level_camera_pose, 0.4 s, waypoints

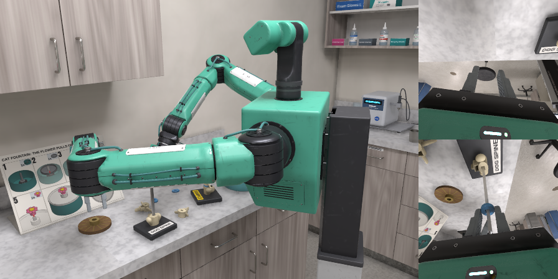R -217 485 1165, -40 82 -41, 71 0 -70, 26. L -377 524 1047, 20 89 -41, 90 0 43, 38. Base. Camera 679, -1 28 96, 100 3 0
R446621541460582459571500430026 L406631512520589459590500543038 B500500500

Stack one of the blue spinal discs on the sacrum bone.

R446624541460582459571500430023
